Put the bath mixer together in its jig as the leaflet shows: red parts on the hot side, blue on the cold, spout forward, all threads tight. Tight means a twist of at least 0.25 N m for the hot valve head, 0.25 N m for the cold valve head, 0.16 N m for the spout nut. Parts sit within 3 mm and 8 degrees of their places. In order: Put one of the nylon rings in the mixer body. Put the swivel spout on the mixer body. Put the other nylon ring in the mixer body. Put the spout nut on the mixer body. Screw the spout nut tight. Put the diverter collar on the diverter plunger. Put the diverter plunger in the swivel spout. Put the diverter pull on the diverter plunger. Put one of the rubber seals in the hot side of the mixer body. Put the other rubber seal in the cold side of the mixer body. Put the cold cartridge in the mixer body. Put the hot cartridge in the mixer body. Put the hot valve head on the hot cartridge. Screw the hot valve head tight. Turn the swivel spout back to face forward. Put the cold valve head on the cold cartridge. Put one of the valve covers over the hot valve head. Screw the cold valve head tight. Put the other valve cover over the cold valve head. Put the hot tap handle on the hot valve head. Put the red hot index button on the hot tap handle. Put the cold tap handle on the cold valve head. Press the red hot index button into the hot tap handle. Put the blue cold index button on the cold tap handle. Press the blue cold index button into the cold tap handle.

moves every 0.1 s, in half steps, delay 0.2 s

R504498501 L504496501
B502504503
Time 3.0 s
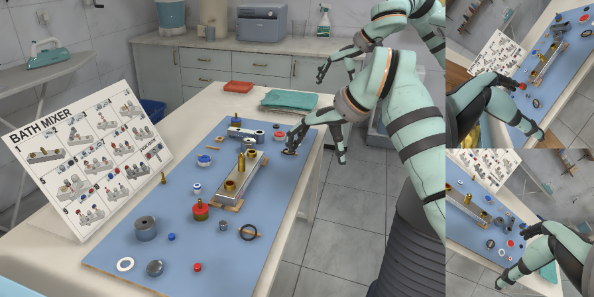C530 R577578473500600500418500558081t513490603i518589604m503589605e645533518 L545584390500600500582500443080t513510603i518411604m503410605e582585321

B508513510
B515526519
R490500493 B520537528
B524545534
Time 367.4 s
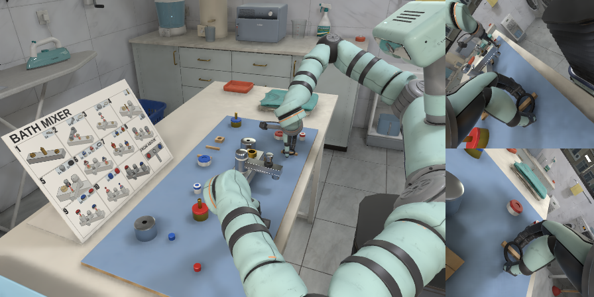C530 R551639488500600500540499592038t513512605i520563605m505563606e584564516 L512640395500600500461500408037t513487605i520437606m506437606e527599308

Li500503500
Rm500497500
hold
hold
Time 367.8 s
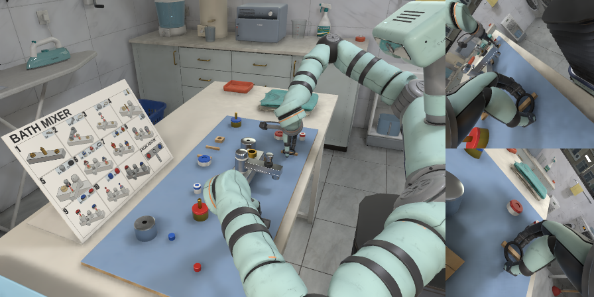C530 R551639488500600500540499592037t513513604i520563606m505563605e584564516 L512640395500600500461500408037t513487604i520438605m506437605e527599308

hold
hold
hold
hold
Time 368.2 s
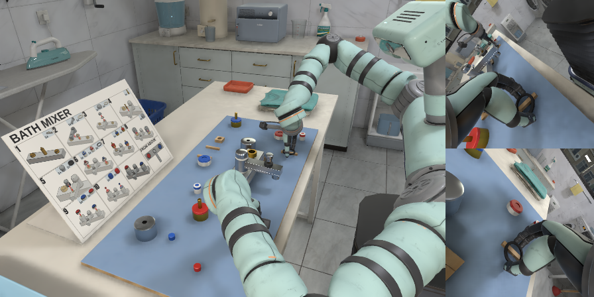C530 R551639488500600500540499592037t513513604i520563606m505563606e584564516 L512640395500600500461500408037t513487604i520438605m506437605e527599308

hold
R502490501 L502490501
R502484501 L502484501
R502482501 L502482499
R502484501 L502482499
R502488501 L502488501
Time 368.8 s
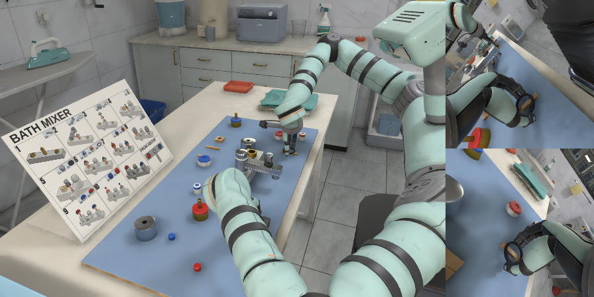C530 R551638488500600500540500592037t513513604i520563606m505563606e585562516 L512638395500600500461500408037t513487604i520438605m506437605e527598308

hold
hold
hold
L501478504500490500500e500484500
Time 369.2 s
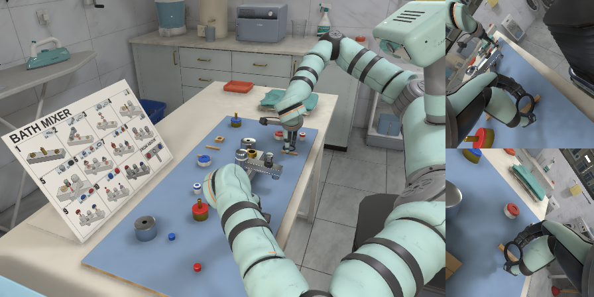C530 R551636488500600500540499592037t513513604i520563606m505563606e585561516 L512637395500600500461500408037t513487604i520438605m506437605e527597308

L502458509500478500500
L500456513500474500500
L497464516500472500500t501495500
L494472519502468501500
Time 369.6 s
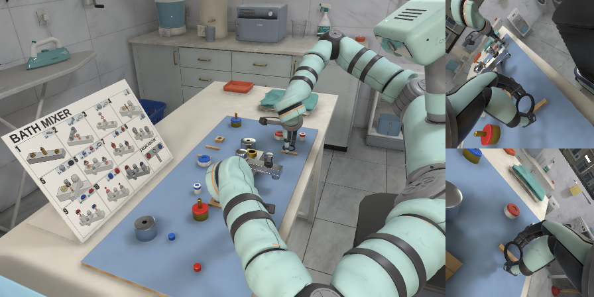C530 R551636488500600500540499592037t513513604i520563606m505563606e585561516 L512631396500600500471500404037t513487604i520438605m506437605e527593308

R502498501 L494482521502466501500
L495488524499466502500
L497492524499466502500
L497494524500466500500
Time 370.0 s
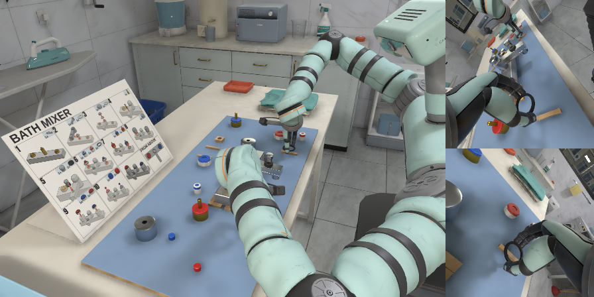C530 R551636488500600500540499592037t513513604i520563606m505563606e585561516 L510627401500600500495500400037t513487605i520438605m506437605e527590308

L495496526502464501500
Rt501505499m500498499 L495496526502464501500
L495496526500464500500
L495496526500466500500
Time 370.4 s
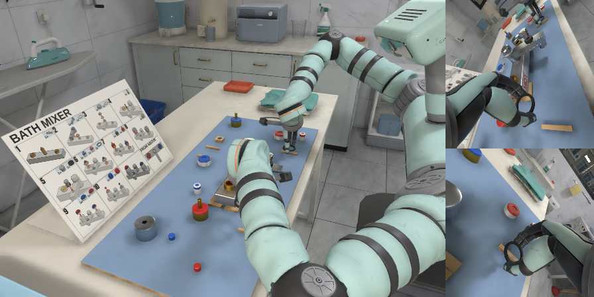C530 R551636488500600500540499592037t513513604i520563606m505563606e585561516 L509626407500600500522500403037t513487605i520438605m506437605e524589312

L495494526499466502500
L496494526499464502500
L496494526502464501500
L495496526502464501500
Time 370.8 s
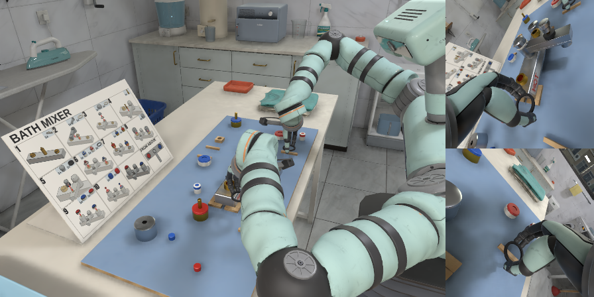C530 R551636488500600500540499592037t513514604i520563606m505563605e585561516 L507626413499600500551500414037t513487605i520438605m506437605e519588320

L495496526500466500500
L496494528500466500500
L496494528499464502500
L495494526499464502500
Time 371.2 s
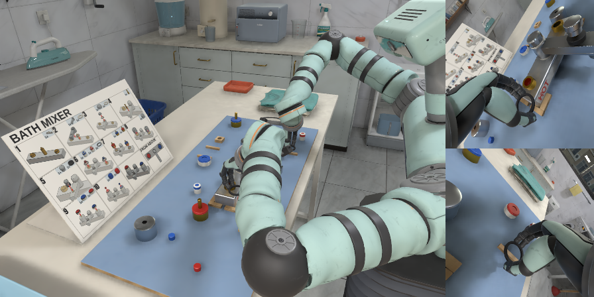C530 R551636489500600500540499592037t513514604i520563606m505563605e585561516 L506625419500600500570500428036t513487605i520438605m506437605e516588326

L495494526500464500500
L495496526500466500500
L495496526499466502500
L495496524499464502500
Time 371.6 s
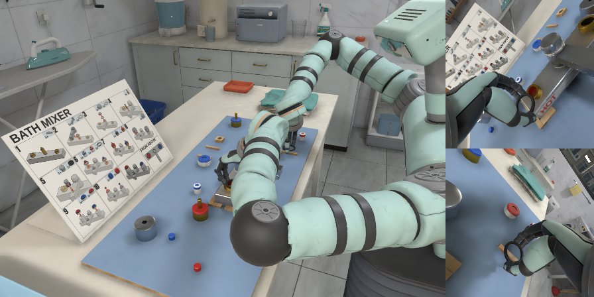C530 R551636489500600500540499592037t513514604i520563606m505563605e585561516 L504625426500600500588500453036t513487605i520438605m506437605e512585340

L496498520500466500500
L497504516500480500500
L498508514
L500510513
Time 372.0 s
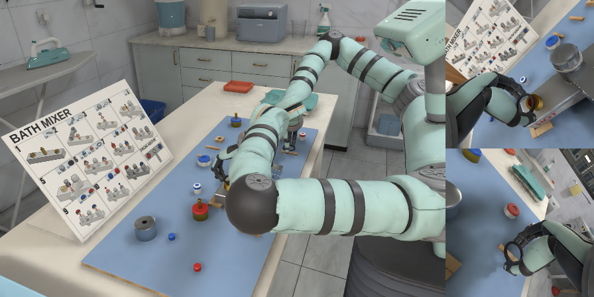C530 R551636489500600500540500592037t513514604i520563606m505563605e585561516 L502626430500600499596500474036t513487605i520438605m506437605e511581350

L502510509
L503506503
hold
hold
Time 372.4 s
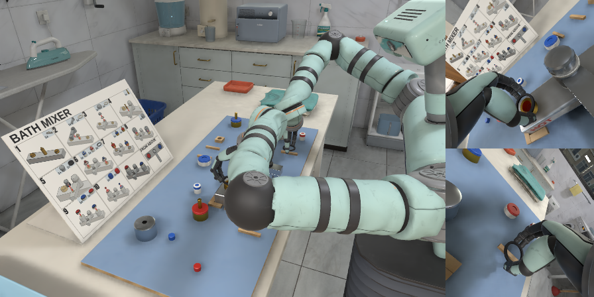C530 R551636489500600500540500592037t513514604i520563606m505563605e585561516 L502628433500600499597500474036t513487605i520438605m506437605e510583352

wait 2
Rt500504500i499497499 L501498498
L499500498
L501500498
L503500497
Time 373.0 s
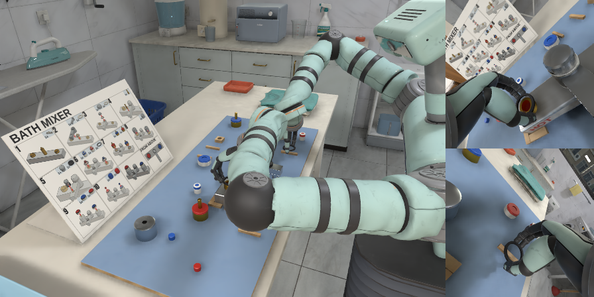C530 R551636489500600500540500592037t513513604i520563606m505563605e585561516 L502628432500600499596500474036t513487605i520438605m506437605e510583352

hold
hold
L501500498
L500504500
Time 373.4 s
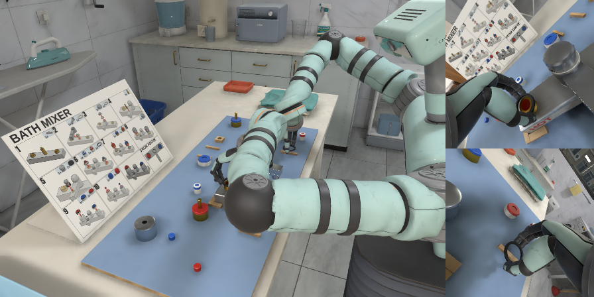C530 R551636489500600500540500592037t513513604i520563605m505563605e585561516 L502629432500600499596500474036t513487605i520438605m506437605e510584352

L502504501
L502504499
L502504499
L502502499
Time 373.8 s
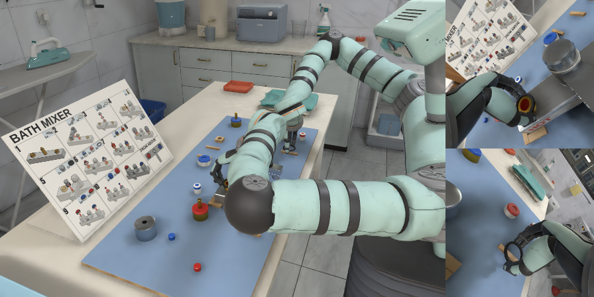C530 R551636489500600500540500592037t513513604i520563605m505563605e585561516 L502630432500600499596500474036t513487605i520438605m506437605e510584352

L502500499
hold
hold
Lt500496500m500501500
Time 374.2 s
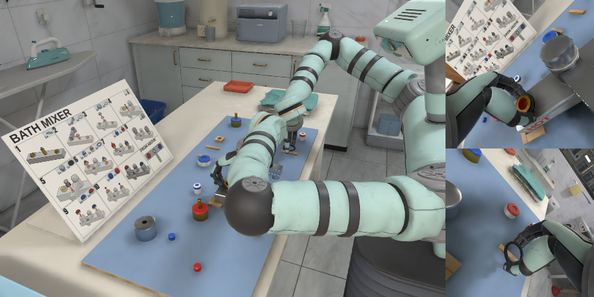C530 R551636489500600500540500592037t513513604i520563605m505563605e585561516 L502631432500600499596500474036t513487605i520438605m506437605e510585352

L502494499t500499500i500501500
Lt500501500i500499500m500499500
Rt499505500i500498500 L500494500t500501500i500498500m500499500
Lt500502500i500498500m500498500
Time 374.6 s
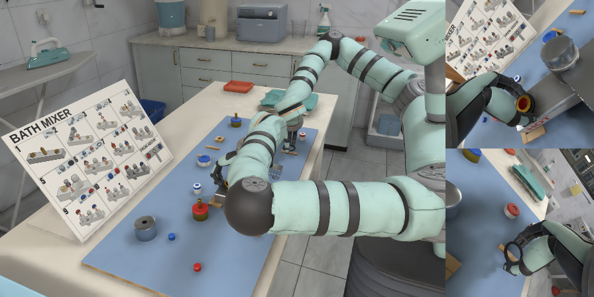C530 R551636489500600500540500592037t513513604i520563605m505563605e585561516 L502631432500600499596500474038t513488605i520437606m506437605e510585351

L502496499t500503500i500497500m500497500
Lt500505500i500493500m500494500
Lt500503500
hold
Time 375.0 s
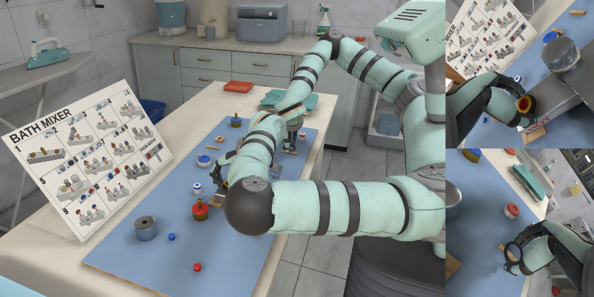C530 R551636489500600500540500592037t512513605i520563605m505563605e585561516 L501631432500600499596500474043t513490605i520435606m506434605e510585351

Lt500503500i500496500m500496500
Lt500504500i500496500m500495500
hold
hold
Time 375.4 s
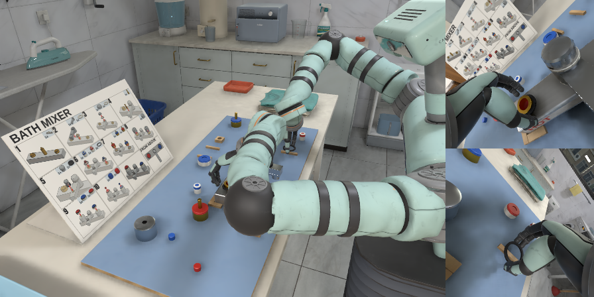C530 R551636489500600500540500592037t512513605i520563605m505563605e585561516 L501631432500600499596500474053t513493605i520428606m506428605e510585351

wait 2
L502492499
L502486499
L502484499
L502486499
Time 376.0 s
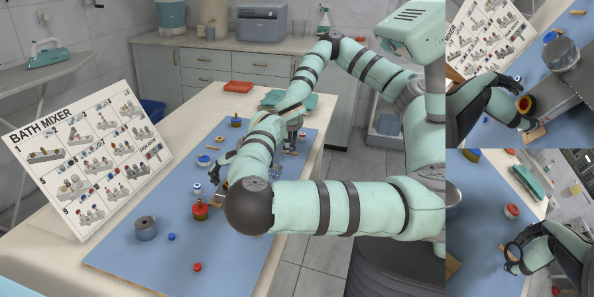C530 R551636489500600500540500592037t512513605i520563605m505563605e585561516 L501630432500600499596500474057t513496605i520426606m506425605e510585351

hold
hold
Lt500499500i500502500m499503500
Lt500496500i500504500m499505500
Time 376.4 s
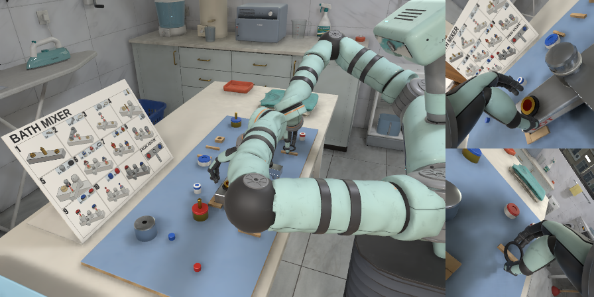C530 R551636489500600500540500592037t512513605i520563605m505563605e585561516 L502628432500600499596500474057t513496605i520426606m506425605e510583351

Lm500505500
Rt501504499m500498500 Lt500496500i500504500
Lt500501500i499500500m500501500
L502496499t500494499i499503499m500504499
Lt499499500i500501500m500501500
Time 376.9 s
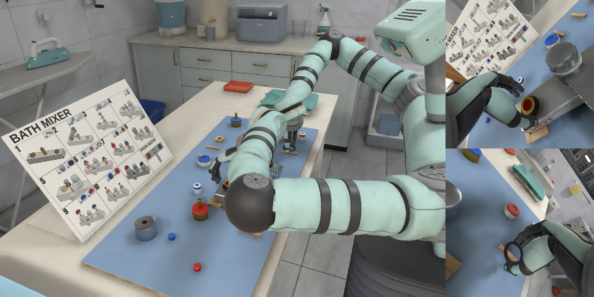C530 R551636489500600500540500592037t512513604i520563605m505563605e585561516 L502628432500600499596500474049t513492605i520430606m506430605e510583351

Lt500496500i500503500m500502500
Lt500498500i500503500m500502500
Lt500496500i500505500m500505500
Lt500496500
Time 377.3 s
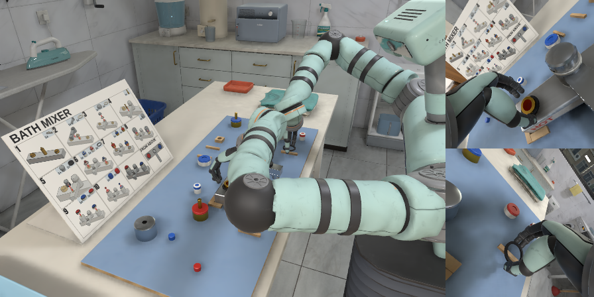C530 R551636489500600500540500592037t513513604i520563605m505563605e585561516 L502628432500600499596500474043t513488605i520433605m505433605e510583351

Lt500493499i500503499m500503499
Lt500499500i500501500m500501500
Lt500495500i500503500m500503500
Lt500489498i500506500m500506499
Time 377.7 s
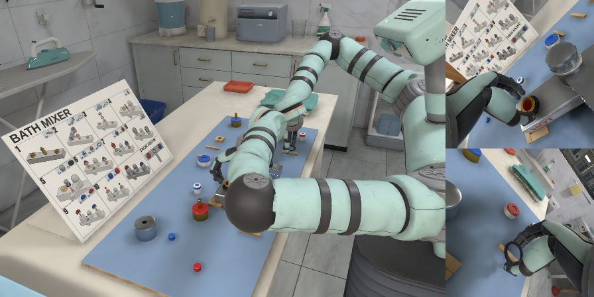C530 R551636489500600500540500592037t513513604i520563605m505563605e585561516 L502628432500600499596500474033t513483604i520437605m505437605e510583351

Lt500501500i500499500m500499500
Li500497500
L502500501
L502502501
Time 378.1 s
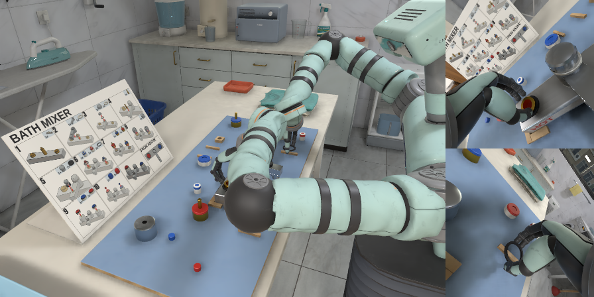C530 R551636489500600500540500592037t513513604i520563605m505563605e585561516 L502628432500600499596500474027t513479604i520439605m505439605e510583351

L502502499
L502504499
L502504499
L502504499
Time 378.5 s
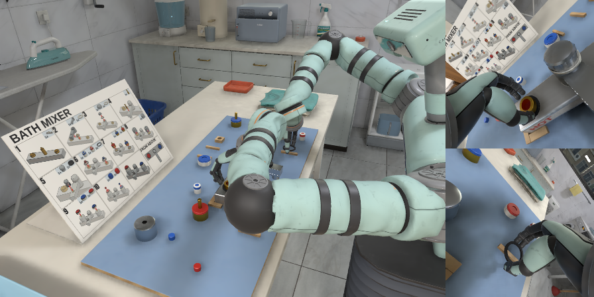C530 R551636489500600500540500592037t513513604i520563605m505563605e585561516 L502630432500600499596500474034t513484604i520437605m505437605e510584351

L502504499
L502502499
hold
hold
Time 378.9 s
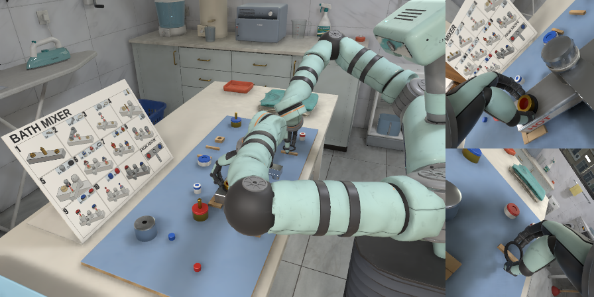C530 R551636489500600500540500592037t513513604i520563605m505563605e585561516 L502631432500600499596500474034t513484604i520437605m505437605e510585351

L502498501
Lt500502500i500499500m500499500
L502488499
L501478498t500503500i500497500m500497500
L496474501i500498500m500498500
L488476505500502500500t500501500i500499500m500499500
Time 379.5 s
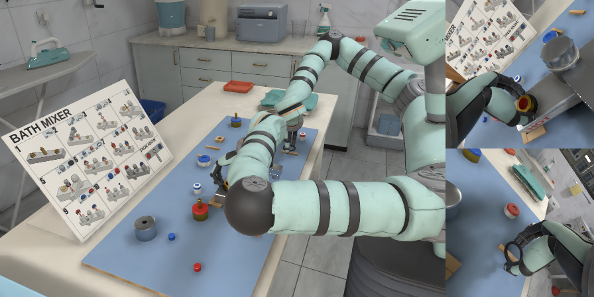C530 R551636489500600500540500592037t513513604i520563605m505563605e585561516 L502630432500600499596500474036t513485604i520436605m505436605e510584351

L472482510500516500500m500501500
L454488514502530501500t500498500i500502500m500502500
L444492515502536501500t500495500
L439496517499538502500t500498500
